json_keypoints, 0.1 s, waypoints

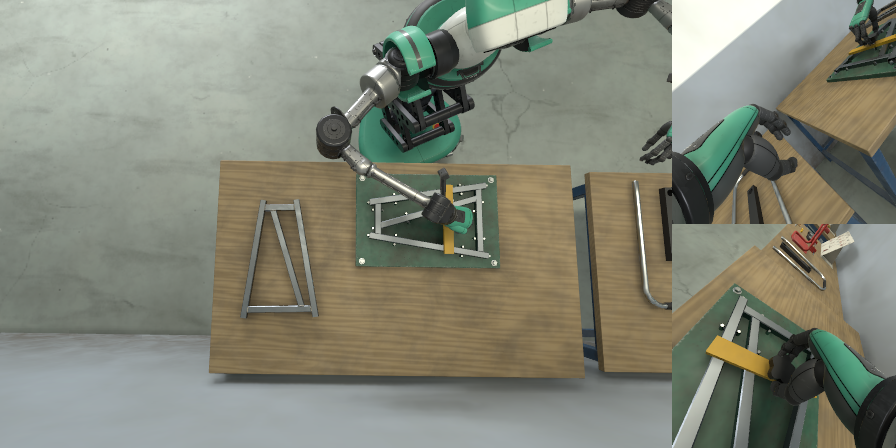R 526 -229 80, -1 -2 -100, 52 86 -2, 39, tips 15 21 124, 24 75 125, 6 74 125, -10 41 57, -22 41 52. L 584 357 169, 27 -33 -91, -58 70 -42, 36, tips 15 -21 124, 23 -72 126, 6 -73 126, -10 -41 66, -21 -40 59. Base. Camera 527 -625 1200, -11 5 -99, 40 92 0
{"right": {"points": [527.7, -226.2, 200.0, 511.0, -253.6, 80.7, 541.3, -203.5, 79.4], "thumb": [14.6, 21.0, 124.1], "index": [24.1, 74.9, 125.4], "middle": [5.6, 74.3, 125.2], "ring": [-9.7, 41.1, 56.9], "little": [-21.6, 41.1, 51.6]}, "left": {"points": [552.0, 396.1, 278.0, 567.9, 376.8, 157.3, 600.4, 337.3, 181.0], "thumb": [14.6, -20.9, 124.3], "index": [23.4, -72.1, 125.6], "middle": [5.9, -72.5, 125.6], "ring": [-9.6, -40.7, 66.2], "little": [-21.4, -39.5, 59.0]}, "base": [0.0, 0.0, 0.000]}

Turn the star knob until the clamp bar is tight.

{"right": {"points": [525.8, -227.3, 201.7, 510.0, -244.1, 82.0, 541.6, -214.7, 81.5], "thumb": [17.4, 42.4, 119.1], "index": [22.4, 61.8, 123.3], "middle": [5.5, 62.1, 121.9], "ring": [-9.7, 41.1, 56.8], "little": [-21.1, 40.8, 52.3]}, "left": {"points": [552.1, 395.2, 277.8, 567.7, 376.2, 156.9, 600.7, 336.1, 181.0], "thumb": [14.7, -20.7, 124.3], "index": [23.4, -72.0, 125.6], "middle": [5.8, -72.6, 125.5], "ring": [-9.6, -40.8, 66.4], "little": [-21.2, -39.5, 58.4]}, "base": [-0.1, 0.2, 0.000]}
